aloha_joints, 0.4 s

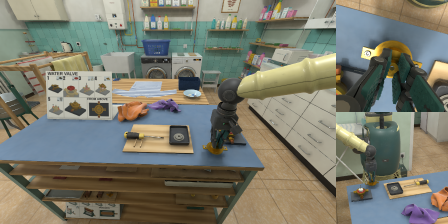R joints 152 39 38 130 -55 -63 60, 535 -168 78, 0 0 -100, -1 100 0, 13. Torso joints 406. Camera 139 7 475, 83 7 -55, 9 -100 0
[2.652, 0.682, 0.667, 2.263, -0.958, -1.097, 1.043, 0.12, 0.406]

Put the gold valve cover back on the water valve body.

[2.725, 0.703, 0.721, 2.200, -0.858, -1.225, 0.984, 0.00, 0.407]
